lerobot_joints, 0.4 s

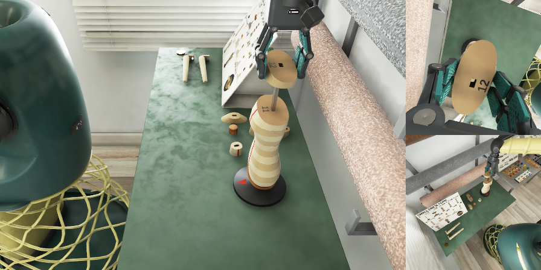R joints 147 17 51 90 143 80 126, 699 1 362, 1 0 -100, -97 -23 -1, 63. Torso joints 405. Base. Camera 678 -607 698, -16 73 -66, 98 22 1
{"j1.pos": 146.6, "j2.pos": 16.9, "j3.pos": 51.0, "j4.pos": 90.4, "j5.pos": 143.5, "j6.pos": 80.4, "j7.pos": 126.0, "grip.pos": 56, "t1.pos": 404.6, "forward.pos": 0.0, "left.pos": 0.0, "turn_left.pos": 0.0}

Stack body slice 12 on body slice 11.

{"j1.pos": 146.5, "j2.pos": 17.1, "j3.pos": 50.9, "j4.pos": 91.0, "j5.pos": 143.3, "j6.pos": 79.8, "j7.pos": 126.2, "grip.pos": 45, "t1.pos": 404.6, "forward.pos": 0.0, "left.pos": 0.1, "turn_left.pos": 0.0}
